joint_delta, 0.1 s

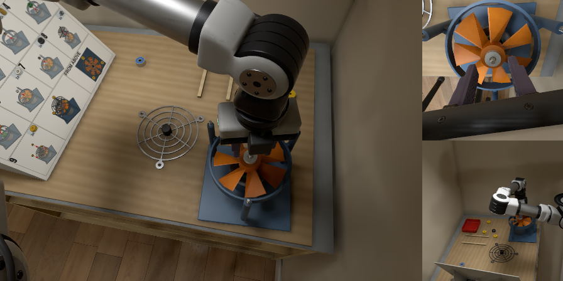R joints -13 109 91 128 75 78 -118, 467 -296 177, 0 0 -100, 7 -100 0, 44. Torso joints 670. Base. Camera 274 -255 605, 44 7 -90, 2 -100 -6

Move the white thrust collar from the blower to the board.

R501497506500504497500500 B500500500
